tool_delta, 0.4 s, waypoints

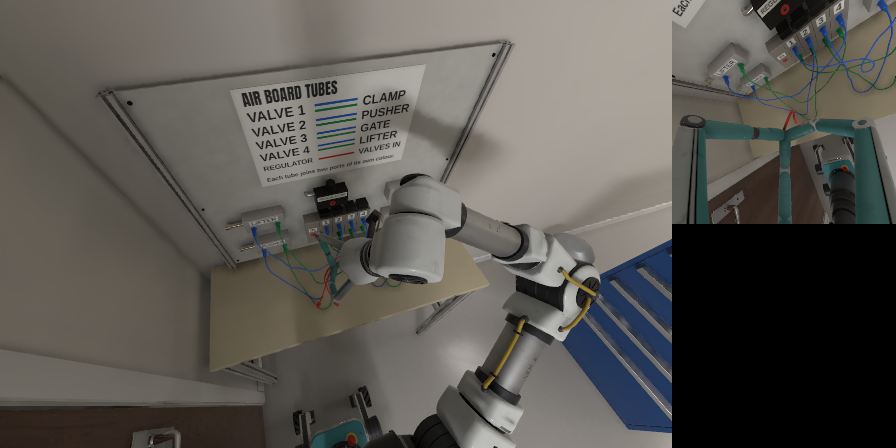R -15 521 262, -38 85 36, 66 52 -55, 0, tips 0 -6 168, 5 4 168, -4 4 168. Base. Head -16 53. Camera 864, 0 80 59, 100 0 0

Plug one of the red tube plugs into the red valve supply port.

R375408559495480484500t500507496i492495496m506495495 B500500500 E500500
